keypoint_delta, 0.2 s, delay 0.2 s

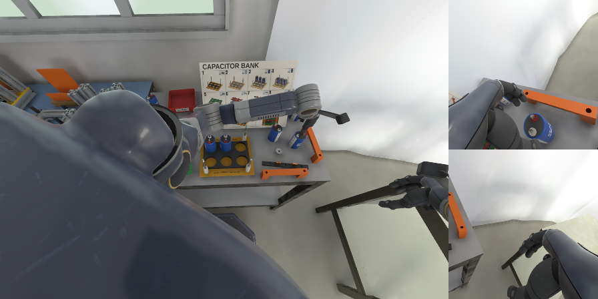R 447 407 96, -7 99 10, 80 0 60, 57, tips 15 11 125, 24 83 125, 6 83 125, -10 40 66, -22 40 59. L 339 496 389, 11 99 -9, -66 0 -75, 66, tips 15 -6 124, 24 -87 125, 6 -88 125, -10 -40 66, -21 -39 60. Base. Head 43 60. Camera 623, 0 86 50, 100 0 0

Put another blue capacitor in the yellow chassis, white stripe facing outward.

R500500500496500497503500503t500500500i501500500m500500500r500501499l501500499 L499513500497500496503500503t500501500i500500500m500500500r500500501l500500500 B500500500 E499500
